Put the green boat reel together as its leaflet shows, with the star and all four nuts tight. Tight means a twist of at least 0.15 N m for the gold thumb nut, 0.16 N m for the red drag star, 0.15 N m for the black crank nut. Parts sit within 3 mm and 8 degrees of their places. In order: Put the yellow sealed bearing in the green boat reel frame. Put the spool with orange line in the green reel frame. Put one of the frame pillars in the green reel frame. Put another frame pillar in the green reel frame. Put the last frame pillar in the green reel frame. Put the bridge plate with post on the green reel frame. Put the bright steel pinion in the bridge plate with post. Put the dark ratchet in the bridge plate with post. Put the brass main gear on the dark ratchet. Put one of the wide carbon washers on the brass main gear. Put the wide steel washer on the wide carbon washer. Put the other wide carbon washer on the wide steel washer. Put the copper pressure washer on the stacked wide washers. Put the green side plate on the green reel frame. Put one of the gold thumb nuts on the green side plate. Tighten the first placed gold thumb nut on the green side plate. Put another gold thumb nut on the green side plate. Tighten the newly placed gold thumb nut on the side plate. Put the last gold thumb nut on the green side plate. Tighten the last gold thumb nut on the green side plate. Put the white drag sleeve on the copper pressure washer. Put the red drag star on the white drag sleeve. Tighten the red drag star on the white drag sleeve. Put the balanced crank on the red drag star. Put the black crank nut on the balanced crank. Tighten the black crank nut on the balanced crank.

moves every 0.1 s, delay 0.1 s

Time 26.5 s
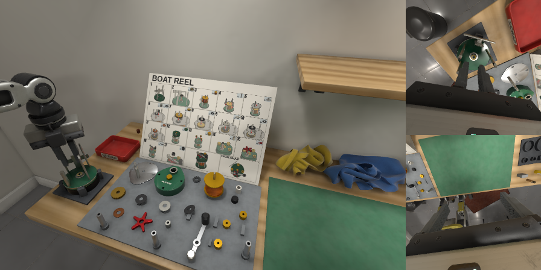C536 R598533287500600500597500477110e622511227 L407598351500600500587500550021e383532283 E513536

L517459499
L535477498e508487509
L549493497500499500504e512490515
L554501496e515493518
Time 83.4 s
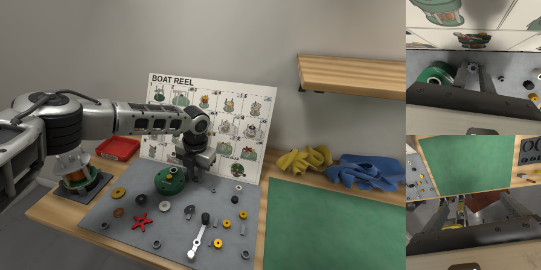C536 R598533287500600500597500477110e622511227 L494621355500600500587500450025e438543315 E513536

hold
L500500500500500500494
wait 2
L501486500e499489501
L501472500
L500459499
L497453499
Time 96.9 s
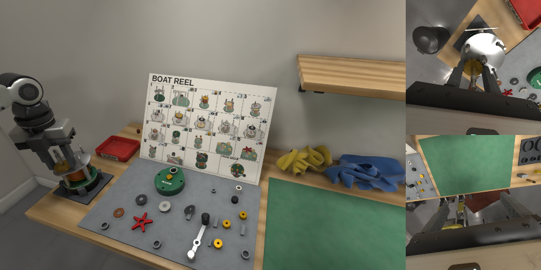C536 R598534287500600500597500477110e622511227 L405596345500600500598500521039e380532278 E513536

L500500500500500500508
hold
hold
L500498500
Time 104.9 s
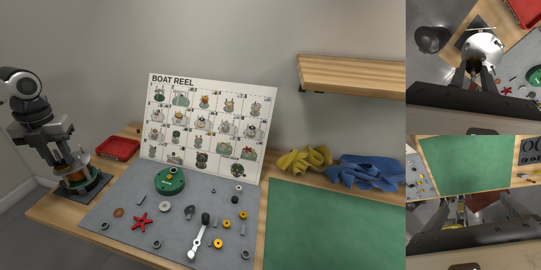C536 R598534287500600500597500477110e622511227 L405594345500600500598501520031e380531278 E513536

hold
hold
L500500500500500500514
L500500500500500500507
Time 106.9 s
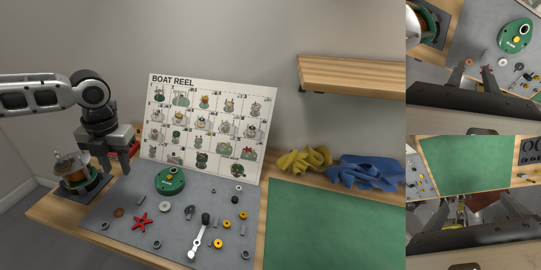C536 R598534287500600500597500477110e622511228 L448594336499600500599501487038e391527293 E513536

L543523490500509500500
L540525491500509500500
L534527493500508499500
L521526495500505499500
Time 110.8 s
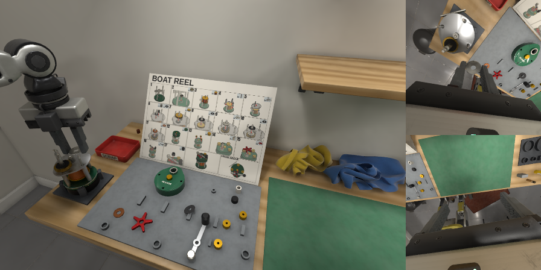C536 R598534287500600500597500477110e622511228 L419579342500600500600500510031e381528280 E513536

L470501507500493500500
L486515503
L495514501500499501500
L499505500
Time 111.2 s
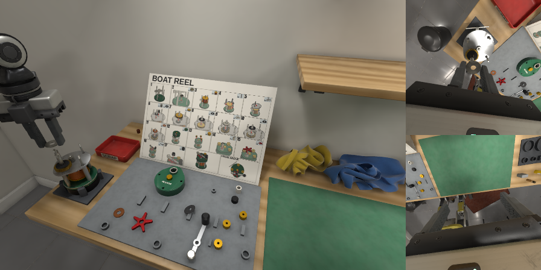C536 R598534287500600500597500477110e622511227 L405579345500600500598500520031e380529278 E513536

hold
hold
L500504500
L500508499
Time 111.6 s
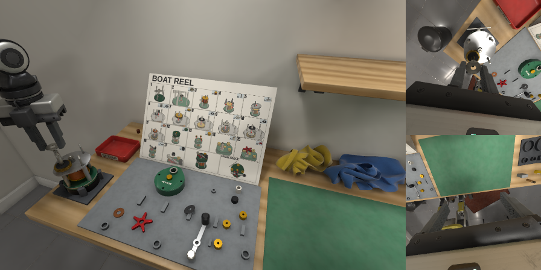C536 R598534287500600500597500477110e622511227 L405580345500600500598500520031e380529278 E513536

L499511499
L499510500
L500506500
hold
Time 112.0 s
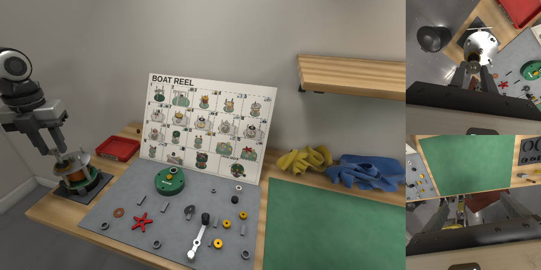C536 R598534287500600500597500477110e622511227 L405584345500600500598500520031e380530278 E513536

hold
hold
L500502500
L500504500
L500505500
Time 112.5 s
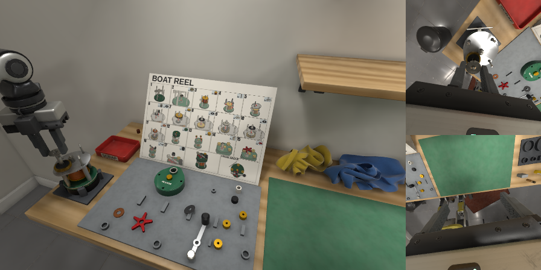C536 R598534287500600500597500477110e622511227 L405585345500600500598500520031e380530277 E513536

L500506500
L500512500
L500518500
L500517500
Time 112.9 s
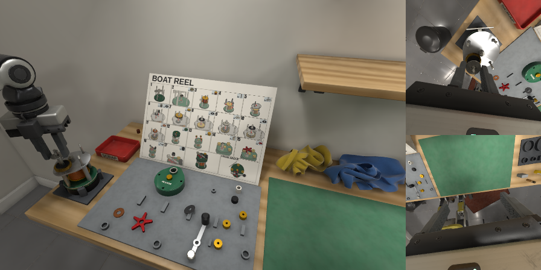C536 R598534287500600500597500477110e622511228 L405588345500600500598500520031e380531278 E513536

L500513499
L500507499
hold
hold
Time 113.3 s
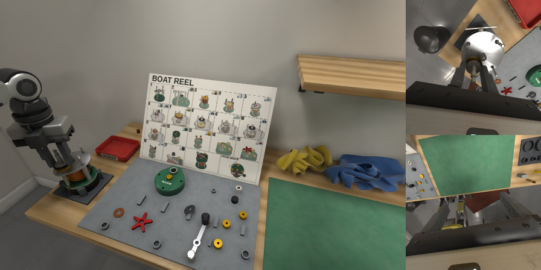C536 R598534287500600500597500477110e622511227 L405594345500600500598500520031e380532278 E513536

hold
L500500500500500500515
L500500500500500500507
hold
hold
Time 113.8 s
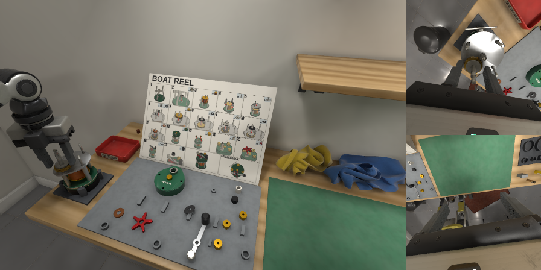C536 R598534287500600500597500477110e622511227 L405594345500600500598500520045e380532278 E513536

L500493501
L500479501
L501466500e500492498
L502457499e500490498
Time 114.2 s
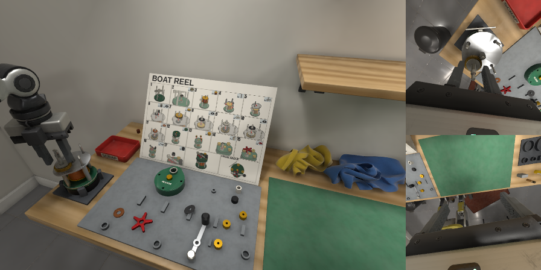C536 R598534287500600500597500477110e622511227 L405590345500600500598500520038e380531277 E513536

L514464497501499499500e501491500
L532483494501497498500
L543502492501496498500
L547514491501496497500
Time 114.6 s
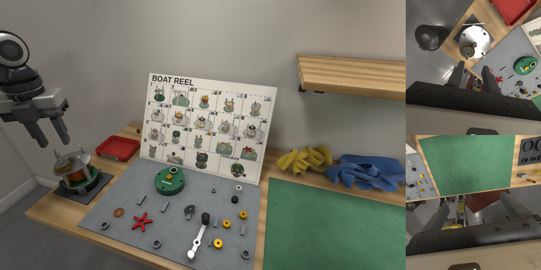C536 R598533287500600500597500477110e622511228 L412576343501600501597498522038e380528278 E513536

L547519491501496496500
L547520490501495496500
L547519490501495497500
L548519489501496497500e512498517
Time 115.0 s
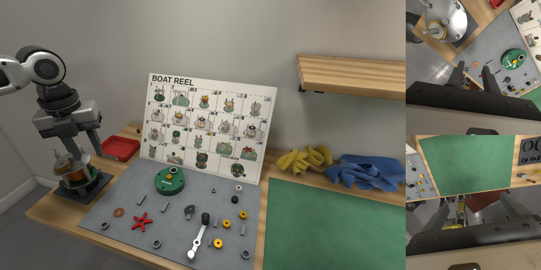C536 R598533287500600500597500477110e622511228 L432583339506600503595494529038e383528282 E513536

L548519489501496496500e515497519
L547518490501496496500e518498521
L547518490501496496500e520500522
L547519490501496496500
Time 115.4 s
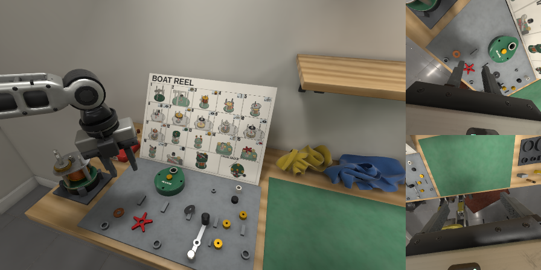C536 R598534287500600500597500477110e622511228 L453591334510599505593489535038e389527291 E513536

L546520490501496496500
L546519490501496496500
L546520490501496497500
L543521491501496497500e531506521
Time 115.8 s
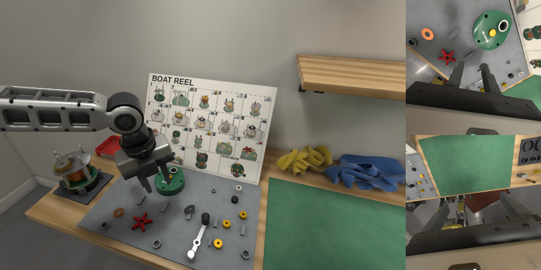C536 R598534287500600500597500477110e622511228 L474600330515599507590483540038e400529301 E513536

L532523494500497497500e527509516
L516525498e515511509
L505521500
L500511500
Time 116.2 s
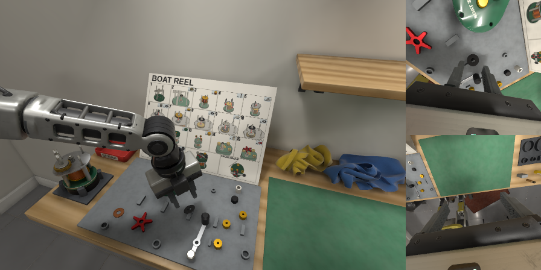C536 R598534287500600500597500477110e622511227 L488611327517598508588481544038e412533308 E513536

hold
hold
hold
L501507502501499500500
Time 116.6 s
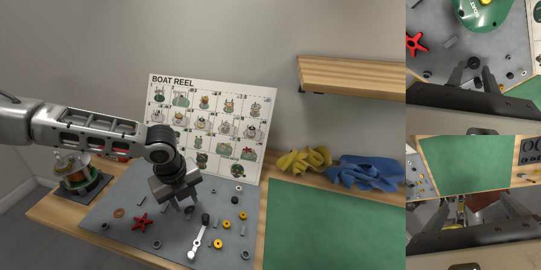C536 R598534287500600500597500477110e623511227 L488614327518598508588480544038e412535308 E513536

L503514503501498501500
L503514502500498501500
L502510501
L501507501
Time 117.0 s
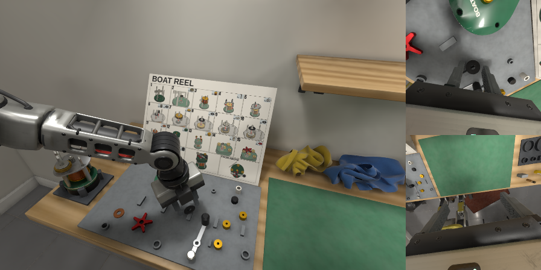C536 R598534287500600500597500477110e622511227 L489619328517598509587481546038e414537309 E513536

L501505501
hold
hold
L500501500500500500490
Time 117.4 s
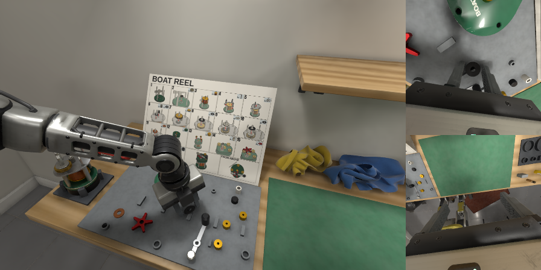C536 R598534287500600500597500477110e623511227 L489620328517598509587481546038e415539310 E513536

hold
hold
hold
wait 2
L500487500
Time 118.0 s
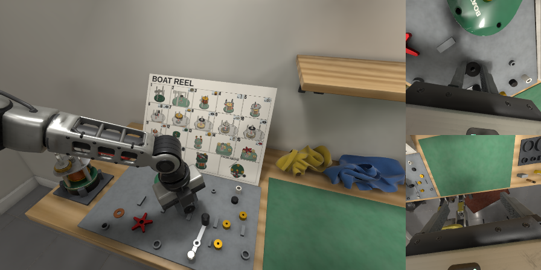C536 R598534287500600500597500477110e622511227 L489620328517598509587481546031e415539310 E513536

L497474500501500500500
L485468503502501501500e483481491
L471468506503502503500e474480486
L459472509505503504500e468484480
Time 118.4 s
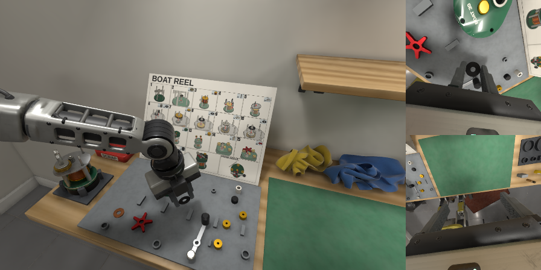C536 R598534287500600500597500477110e622511227 L485609329516598511587481545031e411533308 E513536

L453476510506504504500e465489475
L451479510506504505500e465493472
L452480510505504506500e469497472
L452480510505504506500e472498471
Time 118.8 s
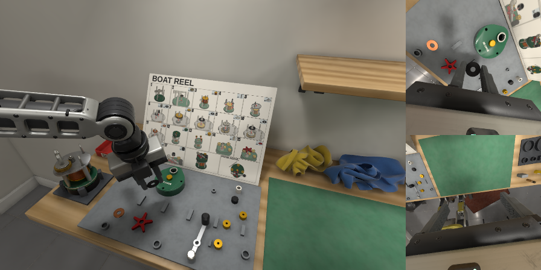C536 R598534287500600500597500477110e622511227 L464598333510598519591483538031e396528297 E513536

L451478510506504505500e473500468
L451478510506504505500e475502467
L451478511505503506500
L451479511505503506500
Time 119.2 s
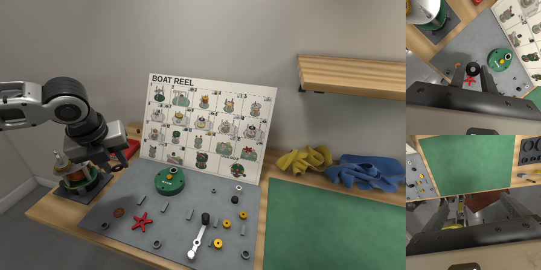C536 R598534287500600500597500477110e622511228 L443589338504596527594487531031e383528283 E513536

L451480510505504506500
L451479510505504506500
L451479510506503506500
L452481509506503506500
